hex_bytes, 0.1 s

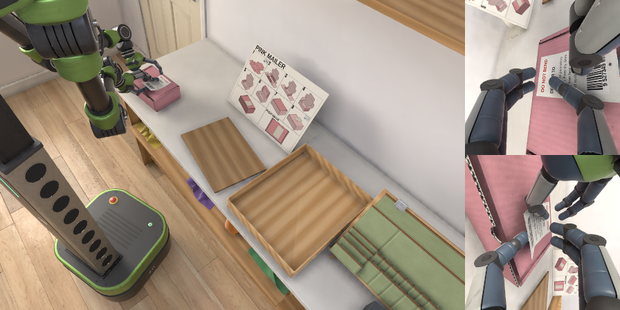R -354 983 1142, 62 47 63, 33 -88 33, 30, tips 0 -28 146, 12 19 146, -12 19 146. L -315 994 1207, 83 53 -13, -51 66 -55, 19, tips 0 18 145, 12 -18 147, -12 -18 147. Base. Camera 1089, 3 80 60, 100 -4 0

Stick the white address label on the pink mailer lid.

80C7F27D0800800800B718008008008008008008008008007FE7FE804800800800AA0800800800800800800800800800801804800
